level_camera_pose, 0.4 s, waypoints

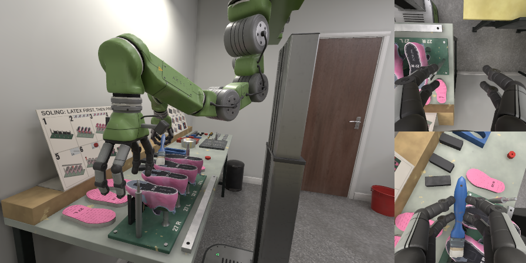R -159 217 873, -1 88 47, 98 -8 17, 17, tips 19 -16 146, 18 17 146, -18 12 146, -18 -18 145. L -143 184 375, 0 100 0, -25 0 -97, 84, tips 18 50 146, 18 -50 146, -18 -51 146, -18 50 146. Base. Camera 1219, 1 18 98, 100 -5 0
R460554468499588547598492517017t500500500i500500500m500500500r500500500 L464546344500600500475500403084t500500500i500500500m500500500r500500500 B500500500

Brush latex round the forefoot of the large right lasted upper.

R458554472499588547598492517002t500529484i500461476m500463477r500535482 Li500499500r500501500
